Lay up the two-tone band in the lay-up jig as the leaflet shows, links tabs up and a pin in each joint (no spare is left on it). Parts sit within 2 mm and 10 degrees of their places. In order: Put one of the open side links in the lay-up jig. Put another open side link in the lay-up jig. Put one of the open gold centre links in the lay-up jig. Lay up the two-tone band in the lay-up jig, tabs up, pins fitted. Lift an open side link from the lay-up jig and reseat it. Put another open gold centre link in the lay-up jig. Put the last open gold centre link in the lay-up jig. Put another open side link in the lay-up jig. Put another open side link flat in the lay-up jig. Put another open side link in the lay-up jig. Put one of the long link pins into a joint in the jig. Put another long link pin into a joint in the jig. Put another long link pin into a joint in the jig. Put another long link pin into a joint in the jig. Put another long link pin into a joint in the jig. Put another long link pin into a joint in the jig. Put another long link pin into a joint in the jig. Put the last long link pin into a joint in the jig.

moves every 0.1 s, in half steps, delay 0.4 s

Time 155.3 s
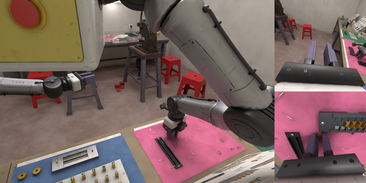C530 R548635381502600497583500555015e564549314 L449585427576498565565500424024e337561370

hold
hold
hold
R500484500
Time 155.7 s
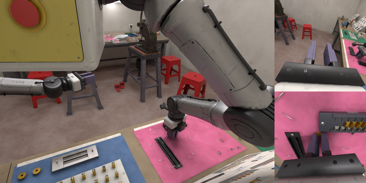C530 R548635381502600497583500555010e564549314 L449585427576498565565500424024e337561370

R500470500
R502468502500506500500
R504474504500510500500
R509478520500514500500
R518478539500514500500
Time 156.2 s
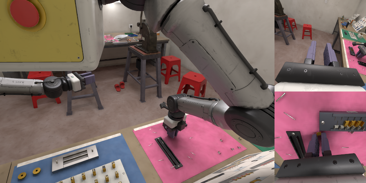C530 R548633381502600497583500555010e564549313 L448585427576498565565500424024e337561370

R522488551500514500500
R524500547500514500500
R515508531500514500500
R507510516500512500500
